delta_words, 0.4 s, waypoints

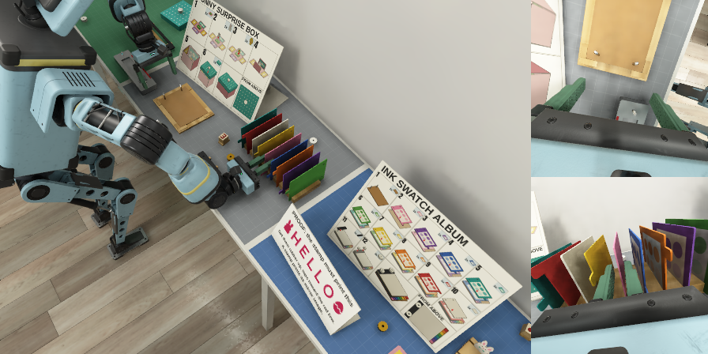R 12 1098 759, 80 0 59, 59 0 -80, 18. L -380 1104 1123, 16 97 -20, -79 0 -61, 110. Base. Camera 1168, 0 84 54, 100 0 0

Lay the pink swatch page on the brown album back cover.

R right 0 tipaway 0 close 18
